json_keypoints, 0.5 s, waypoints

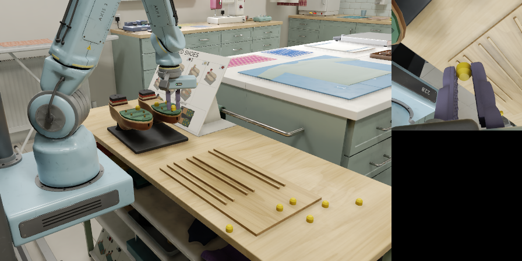R 395 41 927, 0 -1 -100, 87 -49 0, 15. Base. Camera -160 -842 1258, 55 75 -37, 80 -59 -1
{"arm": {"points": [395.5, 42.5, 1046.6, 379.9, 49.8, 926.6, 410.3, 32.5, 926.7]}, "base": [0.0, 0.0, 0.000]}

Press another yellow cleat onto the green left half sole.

{"arm": {"points": [336.6, 174.5, 1040.9, 327.4, 178.5, 920.9, 344.7, 168.6, 920.9]}, "base": [0.0, 0.1, 0.000]}
